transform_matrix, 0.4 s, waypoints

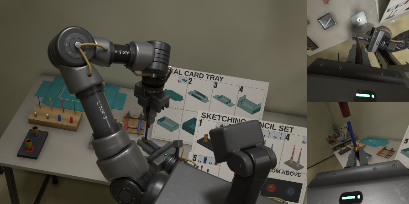R 369 375 925, 31 95 0, 95 -31 -1, 10. L 366 360 1044, -1 0 -100, -33 -94 0, 13. Base. Camera -545 -5 1950, 71 28 -65, 43 -90 9
right matrix: 0.011 0.949 0.315 0.369 -0.002 -0.315 0.949 0.375 1.000 -0.011 -0.001 0.925; gripper: 0.010
left matrix: 0.943 -0.334 -0.011 0.366 -0.334 -0.943 0.004 0.360 -0.012 0.000 -1.000 1.044; gripper: 0.013
base: 0.000 0.000 0.000

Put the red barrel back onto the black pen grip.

right matrix: 0.011 0.949 0.315 0.369 -0.002 -0.315 0.949 0.375 1.000 -0.011 -0.002 0.925; gripper: 0.006
left matrix: 0.943 -0.334 -0.011 0.367 -0.333 -0.943 0.004 0.364 -0.012 0.000 -1.000 1.038; gripper: 0.011
